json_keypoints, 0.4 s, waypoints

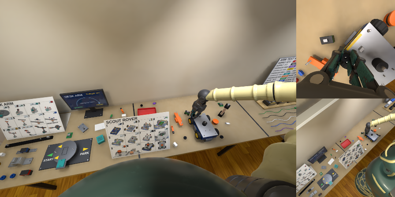R 605 -489 862, 0 0 -100, -92 -40 0, 21. Base. Camera 129 -15 1666, 66 -12 -74, -18 -98 0
{"arm": {"points": [604.1, -488.5, 982.3, 623.3, -480.4, 862.3, 585.8, -496.6, 862.2]}, "base": [0.0, 0.0, 0.000]}

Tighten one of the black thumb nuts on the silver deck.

{"arm": {"points": [604.2, -488.9, 982.5, 619.1, -495.4, 862.6, 589.9, -482.5, 862.5]}, "base": [0.1, 0.0, 0.001]}
